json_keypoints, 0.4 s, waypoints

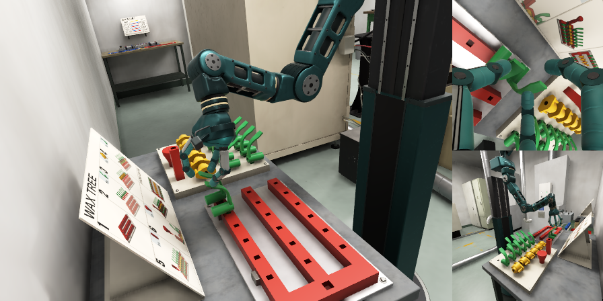R 562 73 1010, 29 -15 -94, 28 -93 24, 48, tips 0 -32 153, 28 16 152, -28 16 153. Base. Camera 688 685 1369, -26 -86 -44, -93 34 -13
{"arm": {"points": [527.3, 91.0, 1123.2, 552.6, 104.5, 1001.8, 571.5, 41.0, 1017.9], "thumb": [0.0, -32.2, 152.7], "index": [28.5, 16.4, 152.5], "middle": [-27.8, 16.0, 152.6]}, "base": [0.0, 0.0, 0.000]}

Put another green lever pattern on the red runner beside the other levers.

{"arm": {"points": [513.1, 41.9, 1133.7, 567.1, 50.6, 1021.6, 598.8, -0.3, 1053.5], "index": [27.9, 16.7, 152.4], "middle": [-28.4, 16.4, 152.5]}}
